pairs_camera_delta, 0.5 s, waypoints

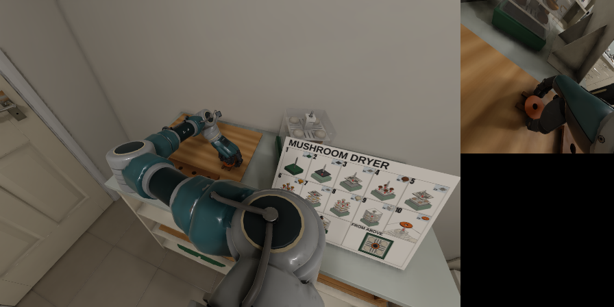R -4 33 790, -1 70 71, 92 28 -27, 54, tips 15 12 124, 24 82 126, 7 82 125, -10 41 66, -22 39 60. Base. Head -68 45. Camera 613, 0 -70 -71

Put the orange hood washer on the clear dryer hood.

position x=+0 y=+0 z=+0 grip=-23 thumb thumb_x=+1 thumb_y=+16 thumb_z=-2 index index_x=-1 index_y=-8 index_z=-1 middle middle_x=+0 middle_y=-9 middle_z=-2 ring ring_x=+0 ring_y=+0 ring_z=-3 little little_x=+1 little_y=+0 little_z=-4 | base forward=+0 left=+0 turn_left=+0.0
